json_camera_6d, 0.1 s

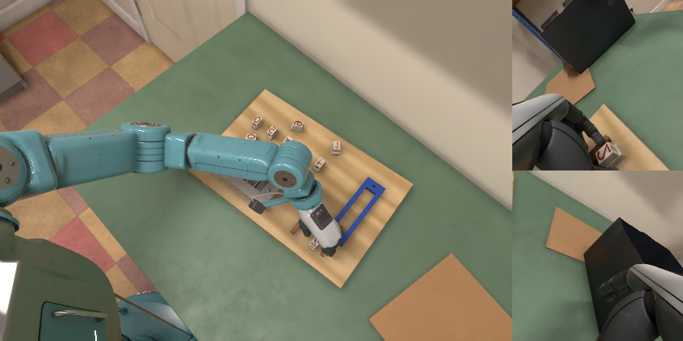R 80 407 623, 3 41 91, 100 -5 -1, 96, tips 15 -12 123, 21 106 124, 4 106 125. L 128 150 823, 3 42 91, -69 -65 32, 21, tips 15 -21 124, 15 -71 125, 6 -43 74. Base. Camera 1655, -3 -41 -91
{"right": {"position": [0.080, 0.407, 0.623], "rotation": [-0.044, -0.909, 0.414, 0.999, -0.053, -0.010], "gripper": 0.096, "thumb": [0.015, -0.012, 0.123], "index": [0.021, 0.106, 0.124], "middle": [0.004, 0.106, 0.125]}, "left": {"position": [0.128, 0.150, 0.823], "rotation": [-0.721, 0.639, -0.268, -0.692, -0.646, 0.322], "gripper": 0.021, "thumb": [0.015, -0.021, 0.124], "index": [0.015, -0.071, 0.125], "middle": [0.006, -0.043, 0.074]}, "base": [0.000, 0.000, 0.000]}

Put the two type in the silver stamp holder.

{"right": {"position": [0.080, 0.407, 0.623], "rotation": [-0.044, -0.909, 0.414, 0.999, -0.053, -0.010], "gripper": 0.096, "thumb": [0.015, -0.012, 0.123], "index": [0.021, 0.106, 0.124], "middle": [0.004, 0.106, 0.125]}, "left": {"position": [0.128, 0.150, 0.822], "rotation": [-0.721, 0.639, -0.268, -0.693, -0.646, 0.322], "gripper": 0.016, "thumb": [0.015, -0.020, 0.124], "index": [0.015, -0.070, 0.125], "middle": [0.006, -0.044, 0.073]}, "base": [0.000, 0.000, 0.000]}
